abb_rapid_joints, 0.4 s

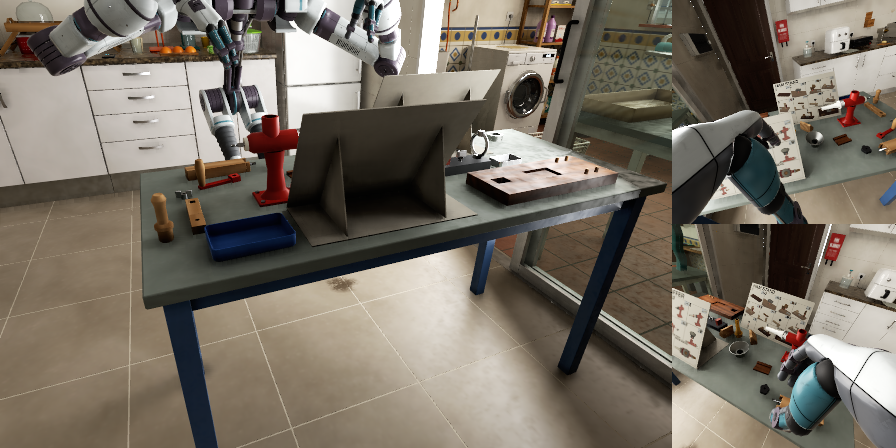R joints 70 64 -24 133 72 -85 61, 587 -232 1083, -8 34 -94, 100 0 -8, 46, tips 22 25 153, 34 91 155, 9 91 155. L joints 65 50 -6 137 68 -102 57, 568 232 1130, 0 -34 -94, -100 0 0, 83, tips 21 13 152, 22 -126 154, 8 -54 93. Torso joints 428. Base. Camera 1825 -603 1230, -76 45 -47, 51 86 1
T_ROB_R: MoveAbsJ [70.0,64.4,-24.0,132.9,72.1,-84.7,60.7], vmax, fine, tool0;
T_ROB_R: g_MoveTo 45.8;
T_ROB_R: Set_thumb [21.6,24.9,153.4];
T_ROB_R: Set_index [33.7,91.1,154.9];
T_ROB_R: Set_middle [9.2,91.2,154.6];
T_ROB_L: MoveAbsJ [64.9,50.5,-5.8,136.7,67.9,-102.0,57.3], vmax, fine, tool0;
T_ROB_L: g_MoveTo 83.0;
T_ROB_L: Set_thumb [21.3,13.4,151.9];
T_ROB_L: Set_index [21.6,-126.0,153.9];
T_ROB_L: Set_middle [8.2,-54.0,93.5];
Set_torso [428.1];
Set_base [0.0,0.0,0.0];

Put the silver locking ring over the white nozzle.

T_ROB_R: MoveAbsJ [69.7,64.6,-23.8,132.9,72.2,-84.5,60.7], vmax, fine, tool0;
T_ROB_R: g_MoveTo 46.0;
T_ROB_R: Set_thumb [21.8,24.6,153.7];
T_ROB_R: Set_index [33.7,91.4,154.8];
T_ROB_R: Set_middle [9.1,91.5,154.5];
T_ROB_L: MoveAbsJ [65.1,50.4,-6.0,136.8,67.9,-102.1,57.5], vmax, fine, tool0;
T_ROB_L: Set_thumb [21.2,13.6,152.2];
T_ROB_L: Set_index [21.8,-129.5,153.0];
T_ROB_L: Set_middle [8.2,-54.0,93.3];
Set_base [5.1,53.9,5.1];
